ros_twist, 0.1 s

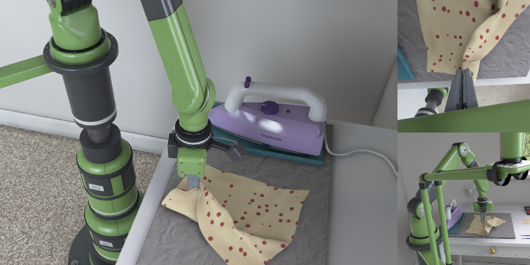R 401 65 69, -2 0 -100, 82 -57 -2, 3. Camera 890 -212 769, -61 36 -70, 51 86 0

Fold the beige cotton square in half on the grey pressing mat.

twist: {linear: {x: -0.047, y: 0.047, z: -0.060}, angular: {x: 0.03, y: 0.06, z: 0.71}}
gripper: {position: 0.005}
